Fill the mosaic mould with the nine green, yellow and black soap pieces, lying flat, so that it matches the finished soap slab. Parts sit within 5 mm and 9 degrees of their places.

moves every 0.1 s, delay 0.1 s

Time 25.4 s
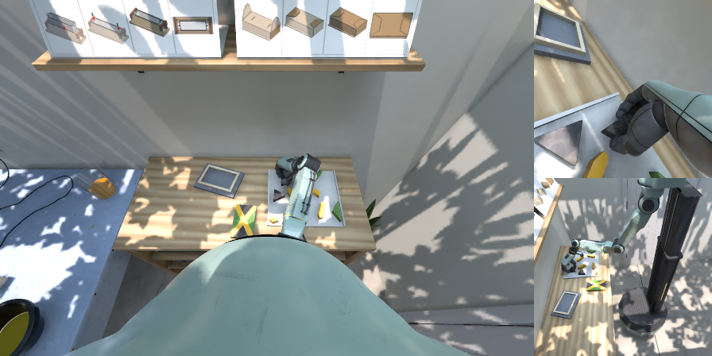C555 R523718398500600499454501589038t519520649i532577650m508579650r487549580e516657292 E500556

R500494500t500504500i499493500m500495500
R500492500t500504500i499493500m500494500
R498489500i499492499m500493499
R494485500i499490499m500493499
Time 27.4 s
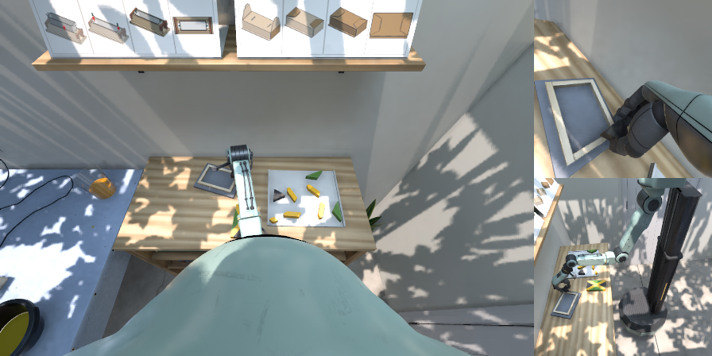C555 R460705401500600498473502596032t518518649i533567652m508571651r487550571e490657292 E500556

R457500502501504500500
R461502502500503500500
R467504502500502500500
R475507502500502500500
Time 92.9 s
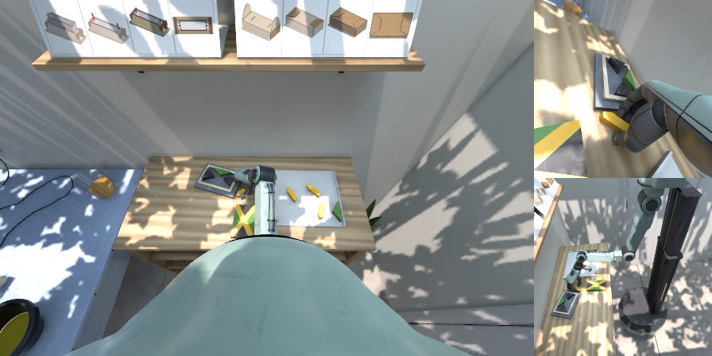C555 R477718381500600499436501577030t520531649i531581650m508581650r487548580e501664276 E500556

Rm500495500
Rt500504500i500495500m500495500
Rt500504500i500495500m500495500
Rt500504500i500495500m500494500
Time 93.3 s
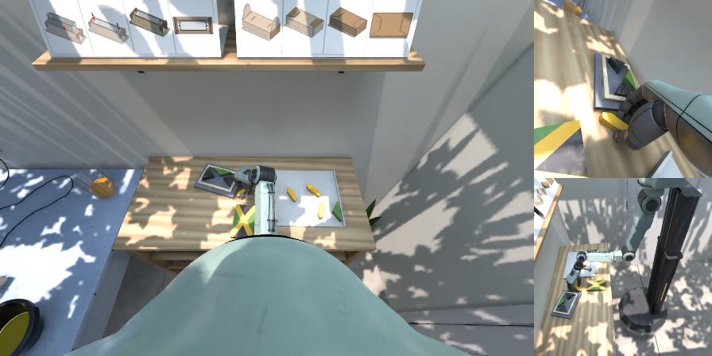C555 R477718381500600499436501577020t520536649i531575650m508575650r487548580e501664276 E500556

Rt500501499i500499499m500499499
Rt500505498i499499499m499498498r500500498
Rr500500496
Rt500507499i500498500m500497499
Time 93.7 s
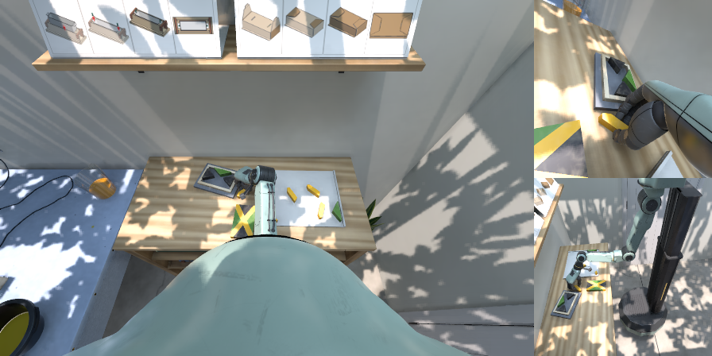C555 R477718381500600499436501577018t520537648i531574650m508573650r487548579e501664276 E500556

Rr500500496
hold
Rt500505499i499497499r500501497
hold
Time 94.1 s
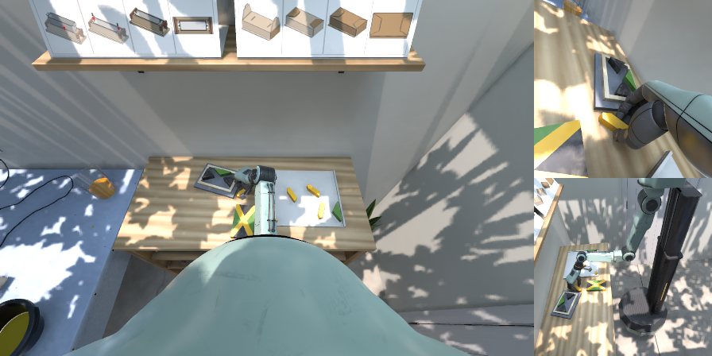C555 R477718381500600499436501577018t520537649i531574650m509574650r487549574e501664276 E500556

hold
Rr500501498
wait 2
R500498500
R500495500
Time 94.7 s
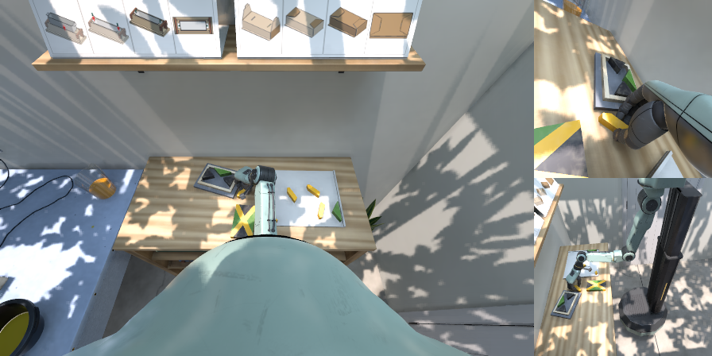C555 R477718381500600499436501577017t519537649i530574650m509574650r487550571e501664276 E500556

R500493500
R500491500
R500487500500502500500
R499484501500505500500
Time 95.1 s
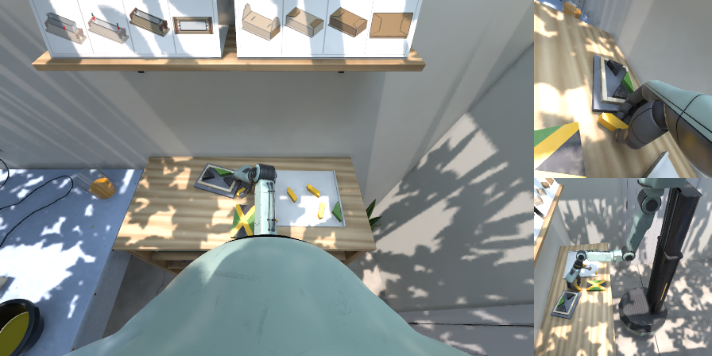C555 R477714381500600499437501578017t519537649i530574650m509574650r487550571e501664276 E500556

R498483501500508500500
R496483501500510500500
R493489502500512500500
R491496504500514500500
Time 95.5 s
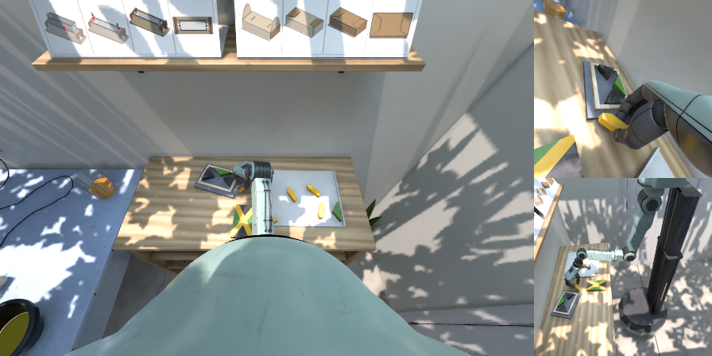C555 R475707382500600499449501586017t519537649i530574650m509574650r487550571e500665274 E500556

R490499504500516500500
R489500504500516500500
R489500504500515500500
R490499504500515500500
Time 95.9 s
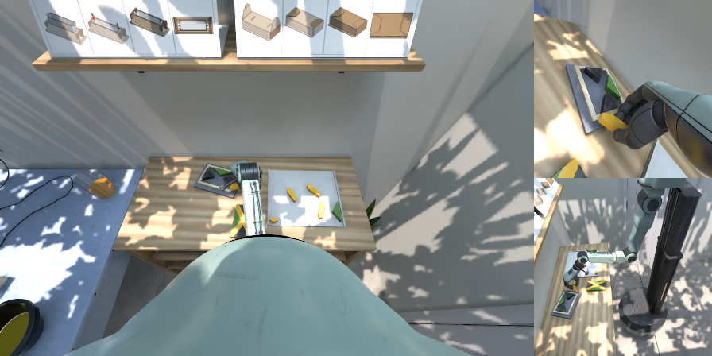C555 R470707384499600499471501596017t519537649i530574650m509574650r487550571e497665273 E500556

R490499504500516500500
R489500504500516499500
R489500503500516499500
R489499503500515500500
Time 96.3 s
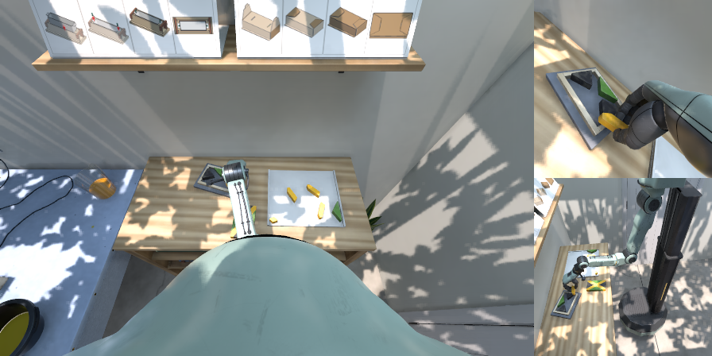C555 R465707385500600498496502600017t519537649i530574650m509574650r487550571e494664275 E500556

R489499504501515500500
R489499504500516500500
R489499503500516500500
R489499504500515500500
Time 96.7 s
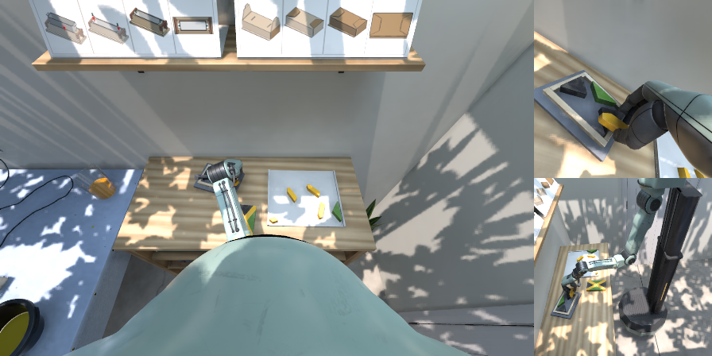C555 R460706387499600499520501598017t519537649i530574650m509574650r487550571e490663278 E500556

R490500504500515499500
R490499504500515499500
R489499504500515500500
R489499504500516500500
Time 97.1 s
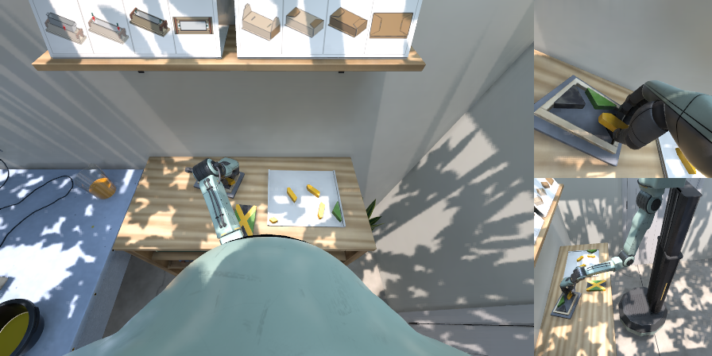C555 R455706389499600499542501591017t519537649i530574650m509574650r487550571e484660283 E500556

R489499504500516500500
R489500504500515500500
R490500504500515500500
R490500504500514500500
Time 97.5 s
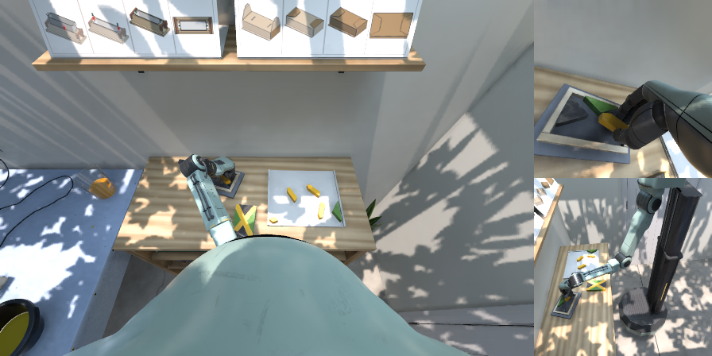C555 R450706391498600500563501578017t519537649i530574650m509574650r487550571e478656290 E500556

R492501503499510500500
R495503502499506500500
R497503502500504500500
R498501502500503500500
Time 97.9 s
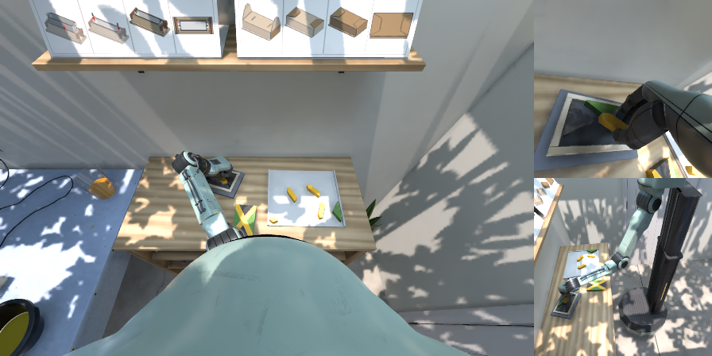C555 R448708392498600500572501570017t519537649i530574650m509574650r487550571e474652294 E500556

R499501500
hold
R500500500
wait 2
R500501500
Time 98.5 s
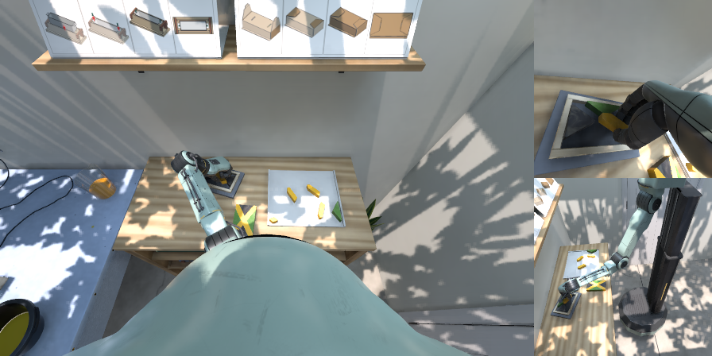C555 R447708392499600499573502569017t519537649i530574650m509574650r487550571e473652295 E500556

R500503501
R500504501500501500500
R499505502
R498503504
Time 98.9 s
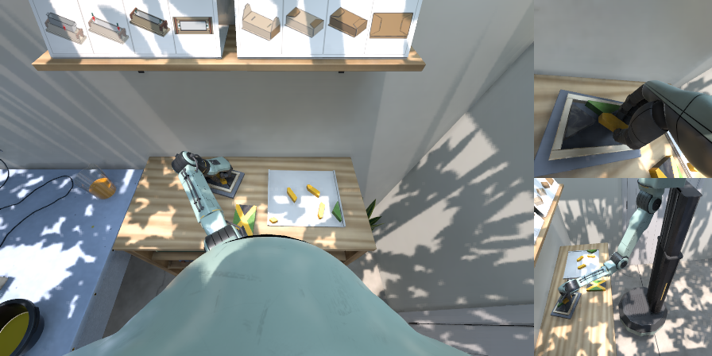C555 R447710393499600499573502568017t519537649i530574650m509574650r487550571e473651296 E500556

R497500505
R497499505
R496500505
R495500507
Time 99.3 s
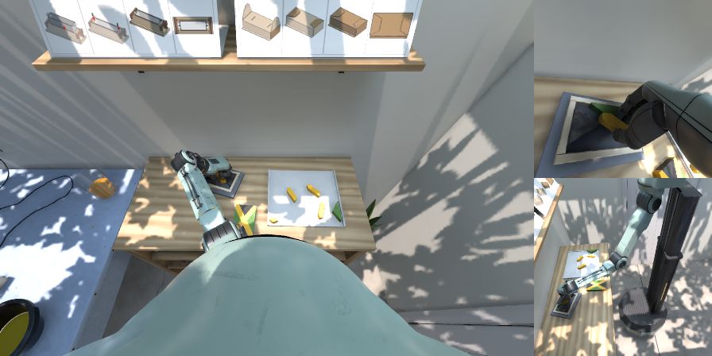C555 R446710395499600499573502568017t519537649i530574650m509574650r487550571e471649298 E500556

R494499508501500500500
R494499507
R494500507
R494499508
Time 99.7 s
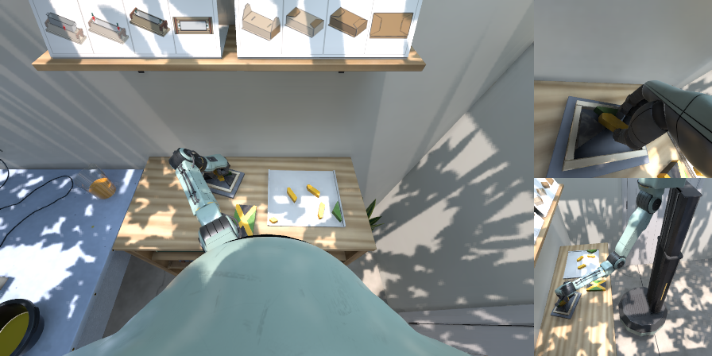C555 R443710398499600500573501568017t519537649i530574650m509573650r487550571e469646301 E500556

R494500507
R493499508
R494500507
R495499507
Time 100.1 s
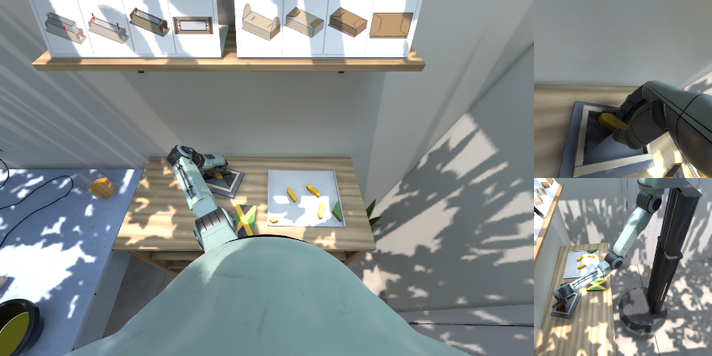C555 R440710402499600500573501568017t519537649i530574650m509573650r487550571e466642305 E500556

R495500506
R496499505
R498500503
hold
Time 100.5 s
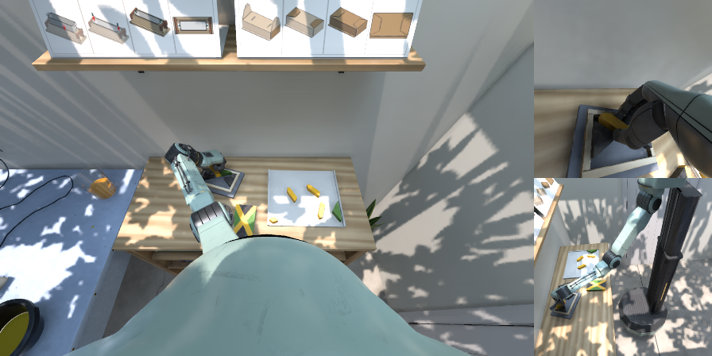C555 R439710404499600500573501568017t519537649i530574650m509573650r487550571e464639308 E500556

hold
hold
R499500501
hold
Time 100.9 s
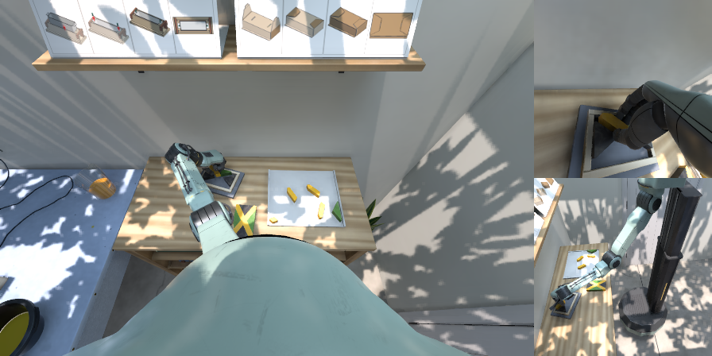C555 R438710404499600500573501568017t519537649i530574650m509573650r487550571e464639308 E500556

R498499502
R498499502
R498499502
R499500502
